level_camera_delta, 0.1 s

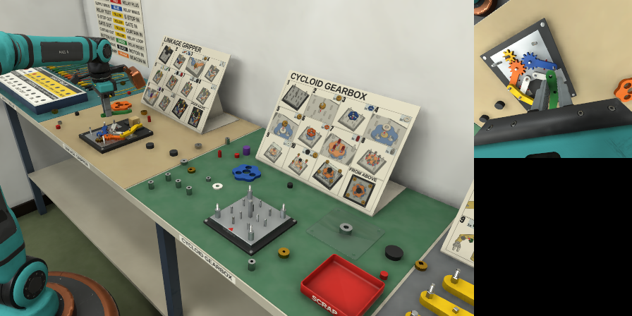R -471 570 1321, 1 100 0, -54 1 84, 17. Base. Camera 1498, 0 50 87, 100 0 0

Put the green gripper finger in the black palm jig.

R497510506500500500483
